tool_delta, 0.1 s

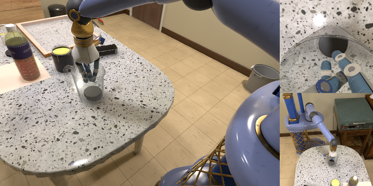R -165 424 534, -4 100 8, 52 9 -85, 27, tips 0 33 130, 13 12 155, -12 6 155. Camera 530, 6 68 73, 100 -9 0

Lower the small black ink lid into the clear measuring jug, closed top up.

R501496462500499500502i500500500m495503501
